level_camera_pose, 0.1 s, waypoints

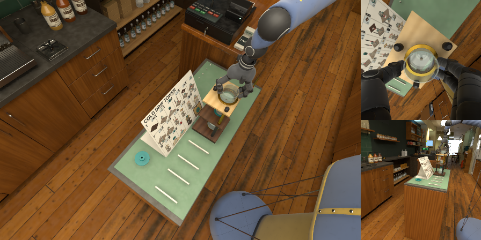R 289 697 533, -2 100 2, 100 2 -7, 71, tips 0 -48 176, 15 46 176, -15 46 175. Base. Camera 1910, 7 88 47, 100 -8 0
R572674383498600502600502493071t500500500i500500500m500500500 B500500500

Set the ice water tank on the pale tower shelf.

R572674383498600502600502493076t500496500i500504502m500504503
